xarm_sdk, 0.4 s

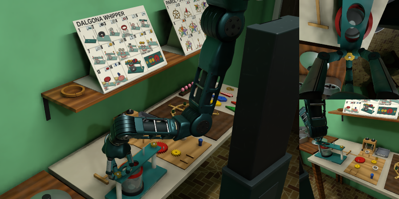R 239 306 939, 0 0 -100, -99 13 0, 19, tips 0 -16 151, 15 9 151, -17 10 152. Base. Camera -525 797 1698, 68 -57 -45, -64 -77 0
arm.set_servo_cartesian([239.3, 306.5, 939.5, 179.9, -0.1, -97.3])
arm.set_gripper_position(108)
arm.move_thumb(0.0, -15.6, 151.0)
arm.move_index(15.2, 8.8, 151.0)
arm.move_middle(-17.4, 10.0, 151.9)
base.move(0.0, 0.0, 0.0)

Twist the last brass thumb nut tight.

arm.set_servo_cartesian([239.8, 308.8, 941.4, 180.1, 0.3, -100.2])
arm.set_gripper_position(149)
arm.move_thumb(-1.0, 13.5, 132.1)
arm.move_index(-22.9, -8.3, 119.0)
arm.move_middle(23.6, -15.0, 114.9)
